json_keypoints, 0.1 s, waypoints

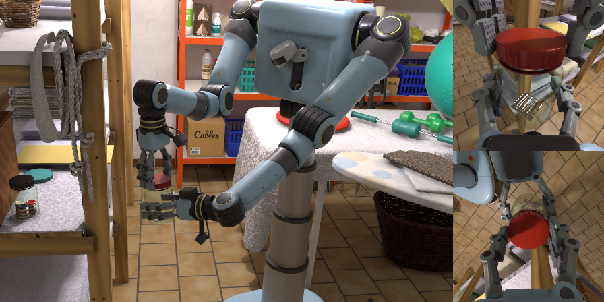R 574 -111 186, -3 7 -100, 100 2 -3, 61. L 575 -124 116, 13 -96 -23, -99 -13 2, 73. Camera 1371 669 731, -75 -54 -38, -60 80 6
{"right": {"points": [578.4, -119.4, 305.3, 533.9, -111.8, 187.0, 614.6, -109.9, 184.4]}, "left": {"points": [559.6, -8.4, 144.6, 528.4, -130.4, 117.6, 620.9, -117.8, 115.4]}}

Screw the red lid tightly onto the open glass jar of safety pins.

{"right": {"points": [577.8, -119.4, 305.2, 545.1, -112.0, 186.2, 605.1, -110.5, 185.0]}, "left": {"points": [557.9, -8.1, 143.9, 514.6, -133.1, 116.8, 637.0, -113.7, 114.9]}}
